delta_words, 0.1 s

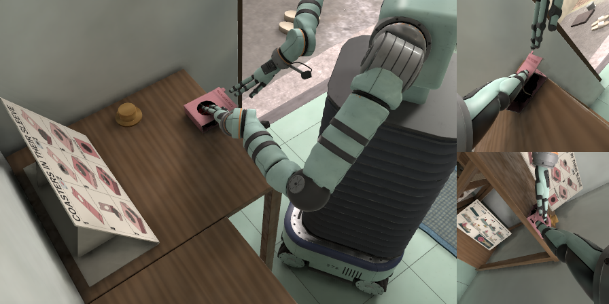R 71 1079 1034, -15 97 20, -92 -7 -39, 27, tips 47 87 63, 23 122 80, 4 130 85. L -44 1105 887, -15 99 8, 51 14 -85, 24, tips 43 -88 63, 22 -120 81, 3 -129 86. Base. Camera 1906, -2 80 59, 100 2 0

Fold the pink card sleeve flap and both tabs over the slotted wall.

R left 15 up 16 tipaway 6 tipright 9 close 1t500500500i500500500m500500500 L left 1 down 8 near 2 tipnear 2 open 1t496502505i500500500m502502503 B500500500
